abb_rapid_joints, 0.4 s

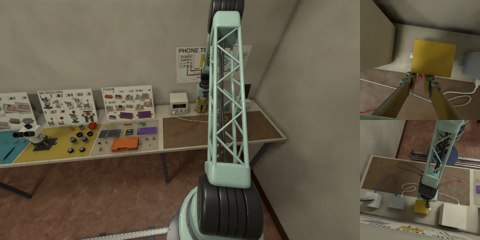R joints 48 54 93 0 33 -12, 595 -632 61, 0 0 -100, -59 -81 0, 23. Torso joints 180. Base. Camera 40 154 830, 53 -49 -69, -68 -73 0
MoveAbsJ [48.3,54.2,92.7,0.3,33.2,-12.2], vmax, fine, tool0;
g_MoveTo 22.9;
Set_torso [180.0];
Set_base [0.0,0.0,0.0];

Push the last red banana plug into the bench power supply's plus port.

MoveAbsJ [48.3,51.4,96.3,0.3,32.2,-14.7], vmax, fine, tool0;
g_MoveTo 41.9;
Set_base [-0.1,-0.1,0.0];
